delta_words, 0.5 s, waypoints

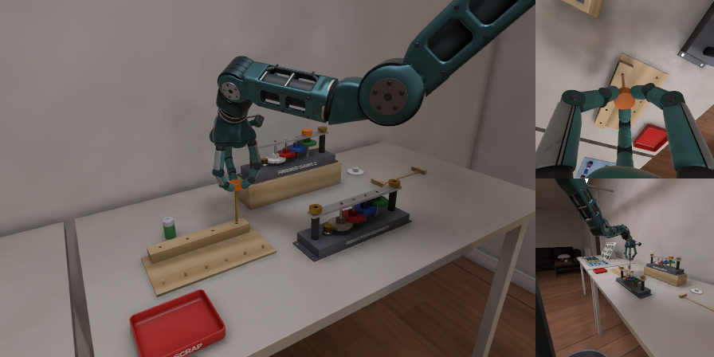R -80 322 721, 0 100 0, 40 0 -92, 21, tips 0 -18 151, 15 9 151, -18 10 151. Base. Camera 1257, -1 40 92, 100 3 0

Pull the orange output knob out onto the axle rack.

R down 6 close 15t499522488i463487474m538482469 B500500500
